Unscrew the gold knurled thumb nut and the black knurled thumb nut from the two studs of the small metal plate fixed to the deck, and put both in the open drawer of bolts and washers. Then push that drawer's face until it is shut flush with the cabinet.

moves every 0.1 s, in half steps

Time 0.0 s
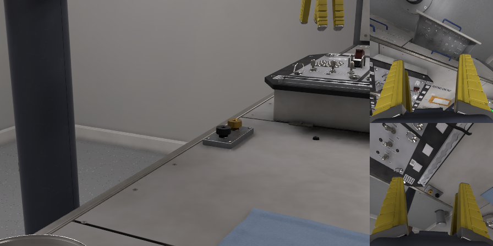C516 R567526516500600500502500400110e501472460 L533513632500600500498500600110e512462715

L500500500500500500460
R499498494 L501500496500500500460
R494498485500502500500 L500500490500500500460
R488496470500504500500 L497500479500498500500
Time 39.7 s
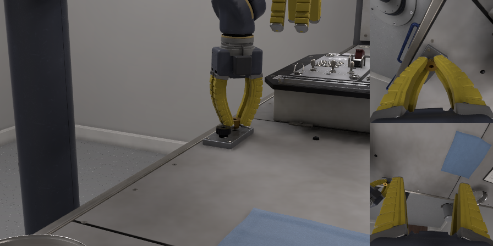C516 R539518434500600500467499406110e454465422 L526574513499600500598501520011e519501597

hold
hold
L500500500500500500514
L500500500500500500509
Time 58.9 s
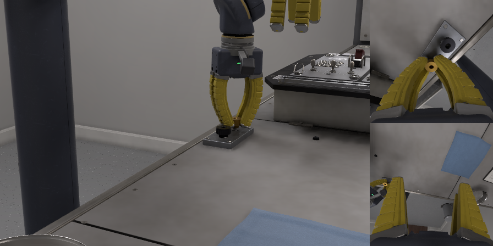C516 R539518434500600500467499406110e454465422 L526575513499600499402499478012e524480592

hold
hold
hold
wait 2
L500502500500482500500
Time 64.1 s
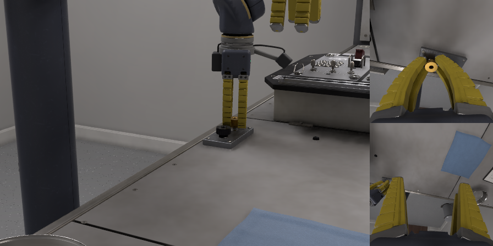C516 R539518434500600499467499406110e454465422 L526575513499600499478499402018e524485594

L500500500500604500500
L502500500500604500500
L502500500498604500500
L500500500498604500500
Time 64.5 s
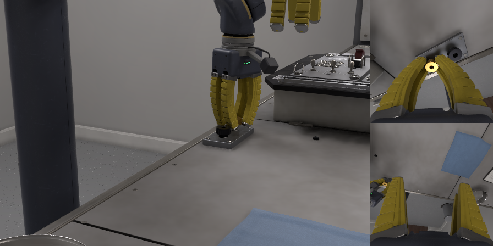C516 R539518434500600499467499406110e454465422 L526575513499600499417498444018e524480592

L498500498500582500500
L498500500500542500500
hold
hold
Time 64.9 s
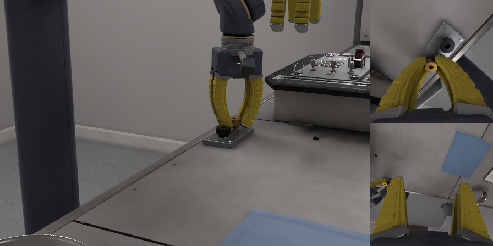C516 R539518434500600499467499406110e454465422 L526575513498600499402498478018e524479591

hold
hold
L502500500500500500482
hold
hold
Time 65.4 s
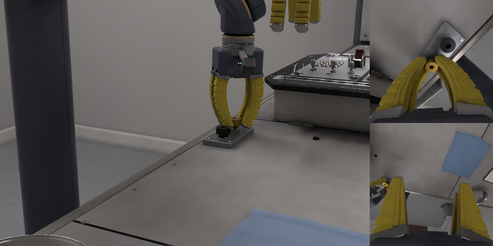C516 R539518434500600499467499406110e454465422 L526575513498600499403498478018e524479591

hold
hold
hold
hold
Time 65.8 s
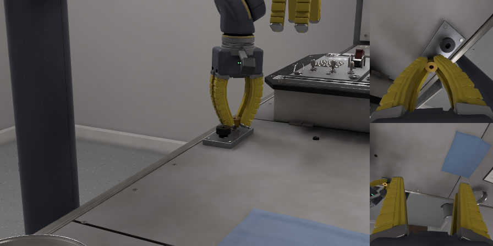C516 R539518434500600499467499406110e454465422 L526574513498600499403498478011e524479591

hold
hold
hold
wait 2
L500500500500478500500
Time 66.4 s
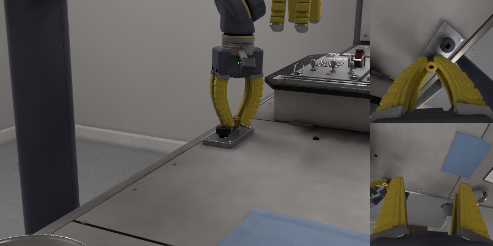C516 R539518434500600499467499406110e454465422 L526574513498600499403498477011e524479591

L500500500500438500500
L500500500500408500500
L500500500502398500500
L500500500502398500500
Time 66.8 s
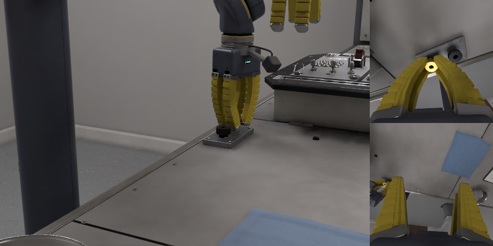C516 R539518434500600500467500406110e454465422 L526574513499600499436499423011e524481592

L500500500500398502500
L500500500500398502500
L500502500500398502500
L500502500502396500500
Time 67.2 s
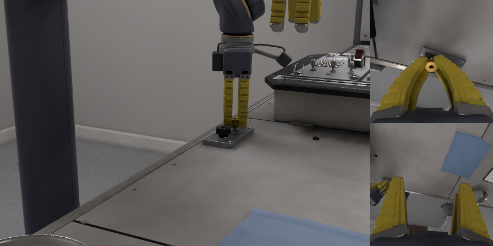C516 R539518434500600500467500406110e454465422 L526574513499600498504498400011e524485594

L500500500502396500500
L500500500500398500500
L500500500500398500500
L500500500500396502500
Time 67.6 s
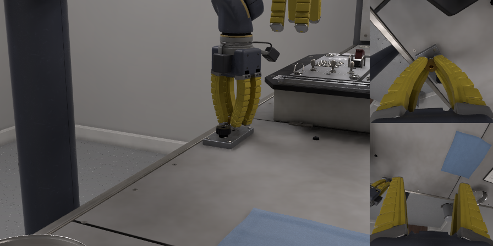C516 R539518434500600500467500406110e454465422 L526574513500600499570499429011e523489596

L500500500500396502500
L500500500500398502500
L500500500500398502500
L500500500500398502500
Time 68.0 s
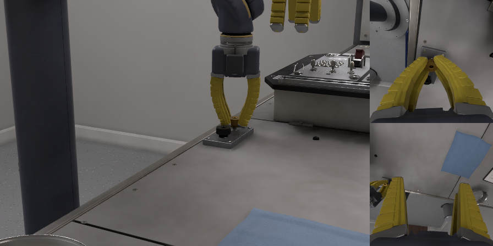C516 R539518434500600500467500406110e454465422 L526574513500600498600500495011e522494597

L500500500502418500500
L500500500502458500500
hold
hold
L500498500500500500500
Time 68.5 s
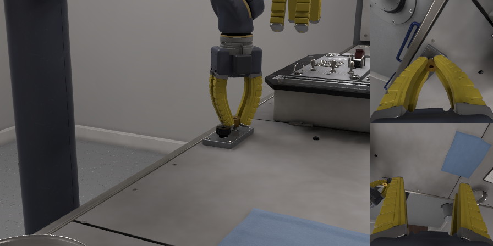C516 R539518434500600500467499406110e454465422 L526574513500600499597500522011e521497597

L500496500
hold
hold
L500500500500500500515
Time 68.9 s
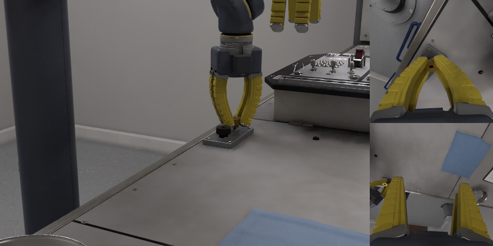C516 R539518434500600500467499406110e454465422 L526574513500600500597500523011e521497597

L500500500500500500508
hold
hold
hold
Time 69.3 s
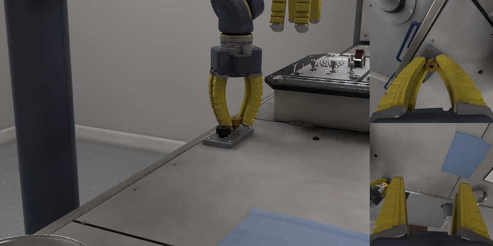C516 R539518434500600499467499406110e454465422 L526574513500600500597500523018e521497597

hold
hold
hold
L500500500500518500500
L500500500500558500500
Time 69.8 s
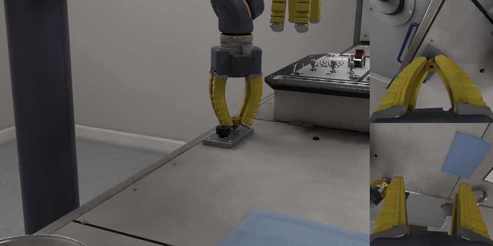C516 R539518434500600499467499406110e454465422 L526574513500600500599500514017e521496597

L500500500500590500500
L500500500498604500500
L500500500498604500500
L500500500498604498500
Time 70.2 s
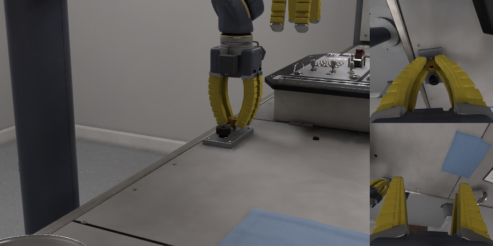C516 R539518434500600499467499406110e454465422 L526574513500600498583499444017e523491596

L500500498500604498500
L500500500500604500500
L500500500500604500500
L500500500500604500500
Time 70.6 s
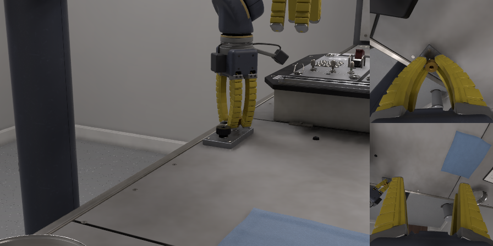C516 R539518434500600499467499406110e454465422 L526574513500600498522498403017e524486595

L500498500500604500500
L500500500498604500500
L500500500498604500500
L500500500500604500500
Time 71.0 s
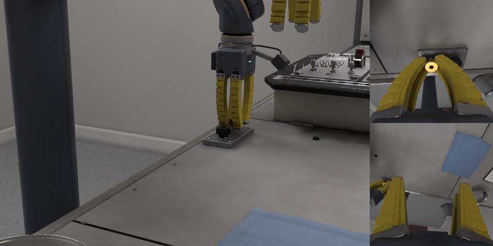C516 R539518434500600499467499406110e454465422 L526574513499600498450498413017e524482593

L500500500500604500500
L502500500500604500500
L500500500498604500500
L500500500498578500500
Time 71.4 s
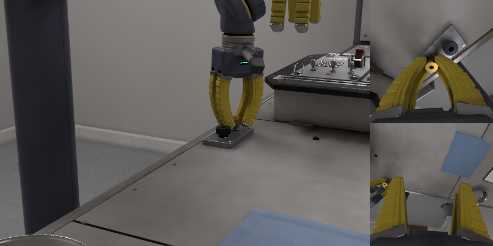C516 R539518434500600499467499406110e454465422 L526574513498600499405498469017e524478591

L500500500500538500500
L500500500
hold
hold
hold
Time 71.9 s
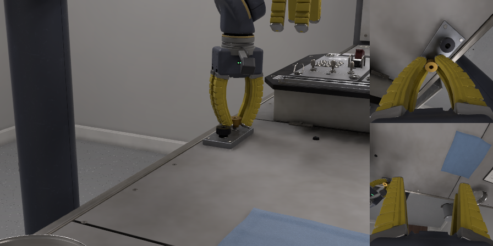C516 R539518434500600500467499406110e454465422 L526574513498600499403498478017e524477591

hold
L500500500500500500482
hold
hold
hold
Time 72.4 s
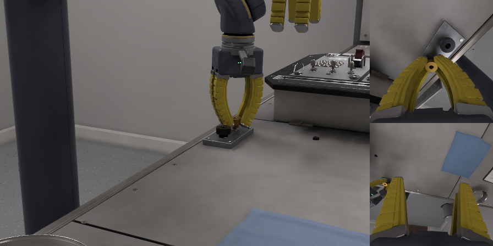C516 R539518434500600499467499406110e454465422 L526574513498600499403498478012e524477591

hold
hold
hold
hold
hold
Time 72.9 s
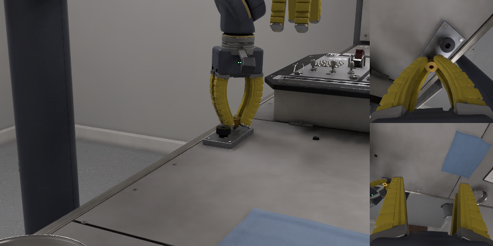C516 R539518434500600499467499406110e454465422 L526574513498600499403498478011e524477591

L500502500500490500500
L500500500500454500500
L500500500500418500500
L500500500500400500500
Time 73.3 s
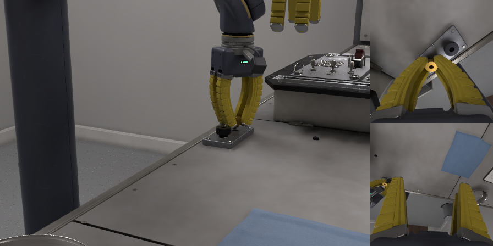C516 R539518434500600500467499406110e454465422 L526574513499600499414498450011e524478591

L500500500500398500500
L500500500500398502500
L500500500500398502500
L500500500502396502500
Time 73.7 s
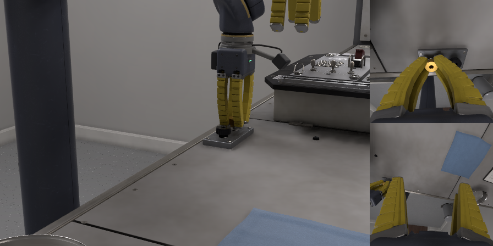C516 R539518434500600500467500406110e454465422 L526574513499600498469498405011e524482593

L500500500502396500500
L500502500500398500500
L500502500500398500500
L500500500500396502500
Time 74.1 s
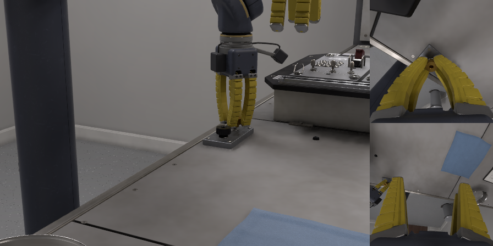C516 R539518434500600500467500406110e454465422 L526574513500600498542498409011e524485595

L500500502500396502500
L500500502500398502500
L500500500502398502500
L500500500502398502500
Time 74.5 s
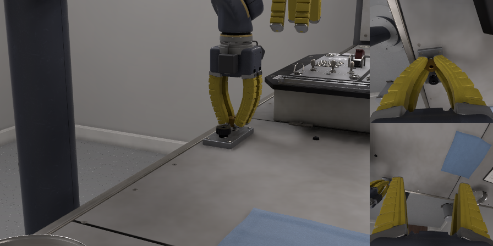C516 R539518434500600500467500406110e454465422 L526574513500600499592499461011e523490596

L500500500500398500500
L500500500500406500500
L500500500500442502500
L500500500500478502500
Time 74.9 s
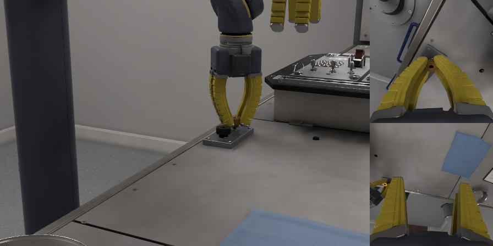C516 R539518434500600500467500406110e454465422 L526574513500600499598500521011e522495597

hold
hold
L500498500
L500496500
hold
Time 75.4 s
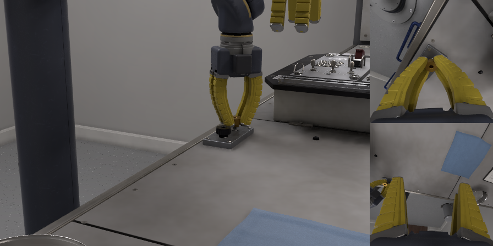C516 R539518434500600500467499406110e454465422 L526574513500600499597500523011e522495597

hold
L500500500500500500515
L500500500500500500508
hold
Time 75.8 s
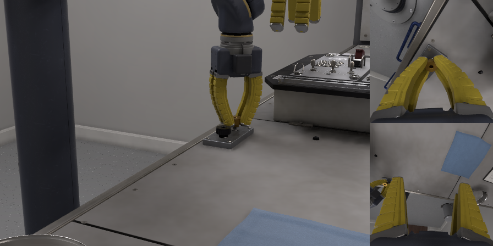C516 R539518434500600499467499406110e454465422 L526574513500600499597500523011e522495597

hold
hold
hold
hold
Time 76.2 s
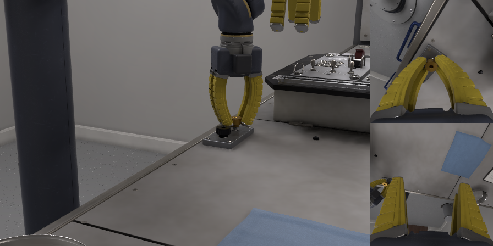C516 R539518434500600499467499406110e454465422 L526574513500600499597500523017e522495597

hold
hold
L500500500500522500500
L500500500500562500500
L500500500500592500500
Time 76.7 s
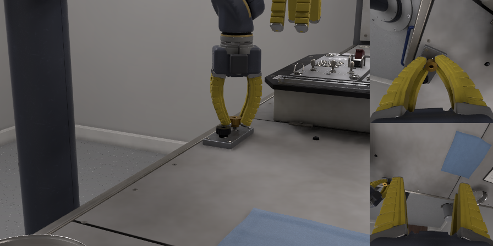C516 R539518434500600499467499406110e454465422 L526574513500600499600500495017e522493596

L500500500500602500500
L500500500498604500500
L500500500498604500500
L500500500498604498500
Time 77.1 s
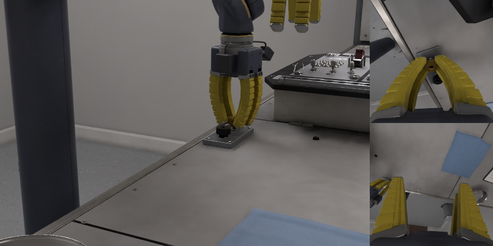C516 R539518434500600499467499406110e454465422 L526574513500600499570499428017e523488595

L498500500500604498500
L498500500500604500500
L500500498500604500500
L502500500500604500500
